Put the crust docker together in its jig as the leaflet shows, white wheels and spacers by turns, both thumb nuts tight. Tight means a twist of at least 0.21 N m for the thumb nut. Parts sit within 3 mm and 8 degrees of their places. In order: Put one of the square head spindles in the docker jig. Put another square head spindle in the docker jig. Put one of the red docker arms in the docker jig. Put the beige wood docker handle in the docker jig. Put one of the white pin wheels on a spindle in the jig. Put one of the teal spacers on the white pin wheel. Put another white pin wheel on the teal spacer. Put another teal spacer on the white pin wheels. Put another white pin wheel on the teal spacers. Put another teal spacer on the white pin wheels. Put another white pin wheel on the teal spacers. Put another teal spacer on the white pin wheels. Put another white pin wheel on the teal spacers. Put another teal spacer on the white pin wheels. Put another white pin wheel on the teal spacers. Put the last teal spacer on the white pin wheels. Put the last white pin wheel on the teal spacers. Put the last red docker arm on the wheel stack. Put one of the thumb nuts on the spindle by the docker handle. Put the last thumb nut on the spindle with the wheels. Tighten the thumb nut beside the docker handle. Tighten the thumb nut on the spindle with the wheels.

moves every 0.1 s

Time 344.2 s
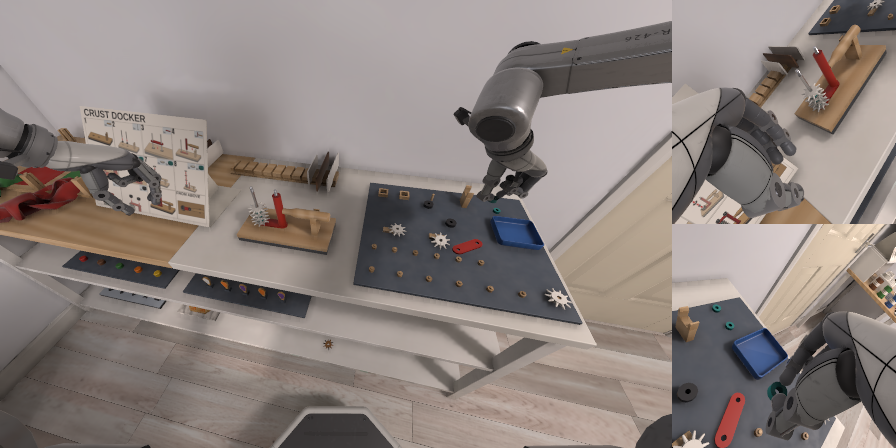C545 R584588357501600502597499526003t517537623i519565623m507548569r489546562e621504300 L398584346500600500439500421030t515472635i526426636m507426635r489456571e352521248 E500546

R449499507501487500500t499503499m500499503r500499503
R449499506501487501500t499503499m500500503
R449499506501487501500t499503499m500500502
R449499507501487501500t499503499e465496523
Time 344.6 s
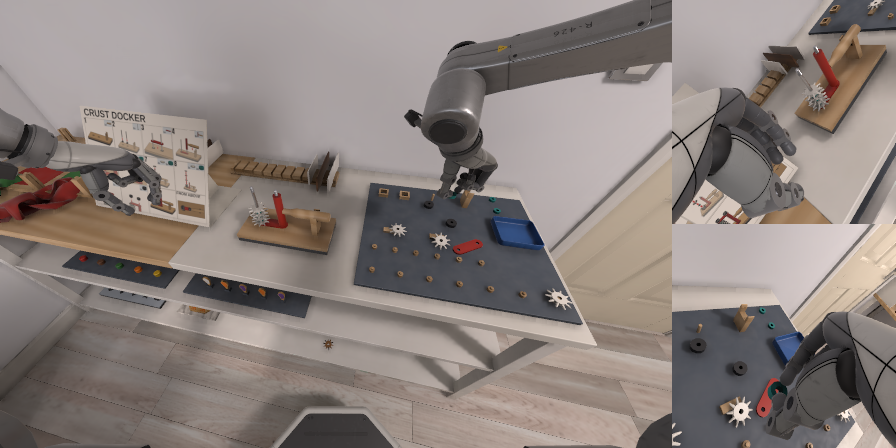C545 R562587360501600503590498544003t517538623i518565623m507548573r489545564e608502311 L398584346500600500439500421030t515472635i526426636m507426635r489456571e352521248 E500546

R450499507501487500500t499503499
R450499507501487500500t499503499i501497499
R450500507501487501500t499504498i501496498
R450500507501487501500t499505498m500500499r500500499
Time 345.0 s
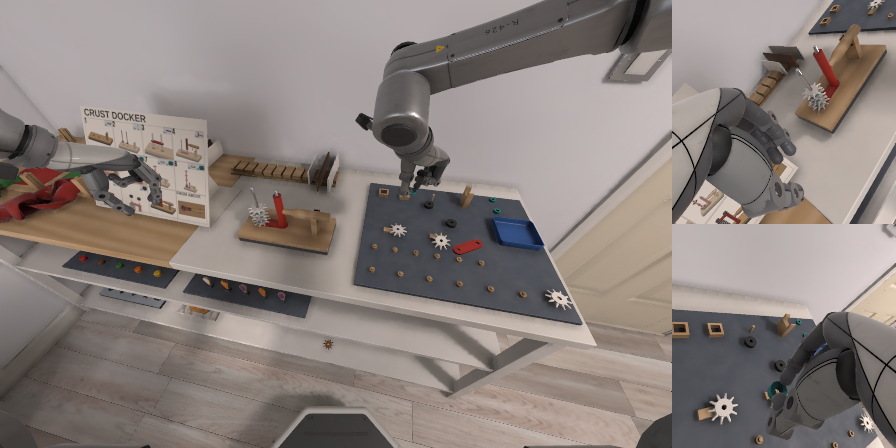C545 R540588363501600504580497560003t517538623i519565623m507547573r489545565e593501319 L399584346501600500439500421030t515472635i526426636m507426635r489456571e352521248 E500546

R450499507501487501500t499505498i501495498m500500498e463500515
R450498507502487501500t499506498i501494498m500500497r500501498
R450498506502487501500t499506498m500500497r500501498
R451499506501488501500t499506498m500501497r500501497
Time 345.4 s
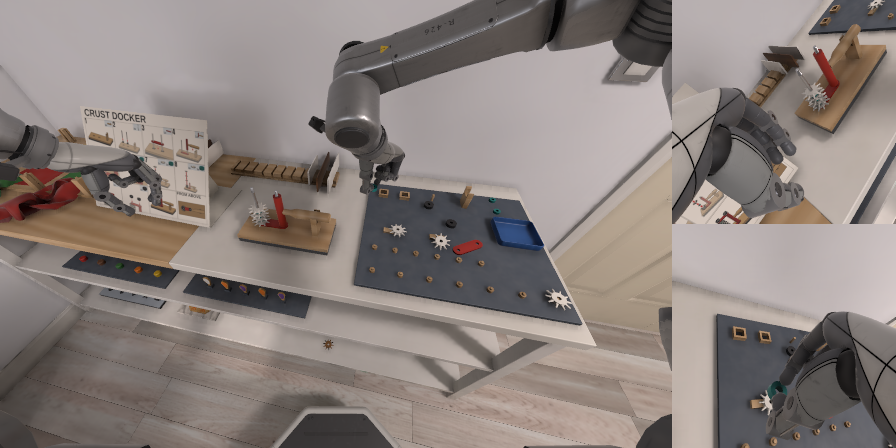C545 R519588366500600505567496574003t518538623i519565624m507548570r489546563e578502324 L399584346501600500439500421030t515472635i526426636m507426635r489456571e352521248 E500546

R450499507501487500500t499506498i501494497
R449498507501487500500t499506498
R449498507502487501500t499506498m500500499
R450498507502487501500t499506498
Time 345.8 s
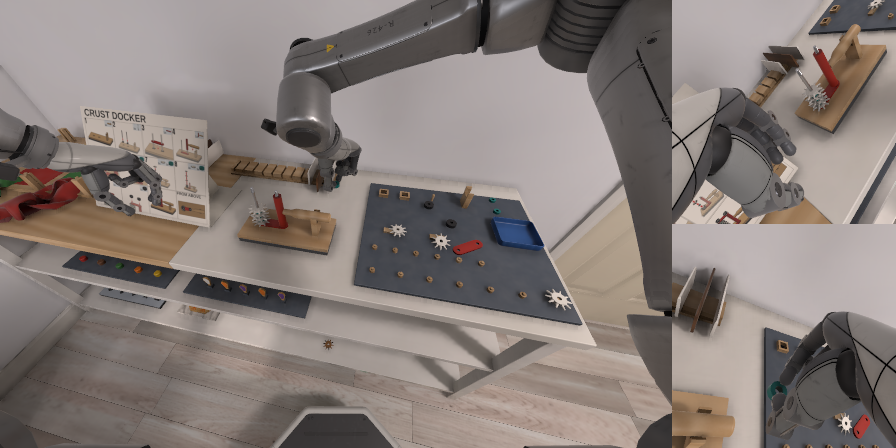C545 R497588369500600505553496585003t517538623i519565624m507548568r489546561e562504327 L399584346500600500439500421030t515472635i526426636m507426635r489456571e352521248 E500546

R451498507502487501500t499506498
R451499507501487501500t499506498
R451499508501487501500t499506498
R450499508502487501500t499506498
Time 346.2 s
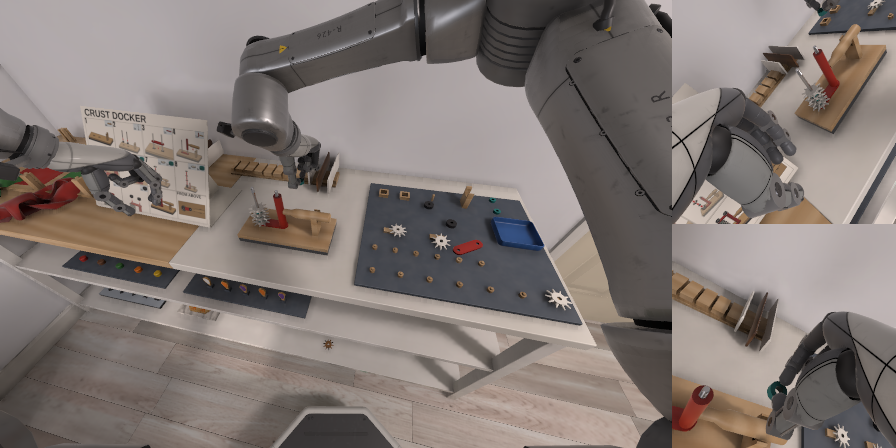C545 R476588372499600506536495593003t517538623i519565623m507548568r489546560e548508329 L399584346500600500439500421030t515472635i526426636m507426635r489456571e353521248 E500546

R452499507502488501500t499506498
R455498506502488501500t499507498
R460498506502489501500t499507498
R465498505502491501500t499507497
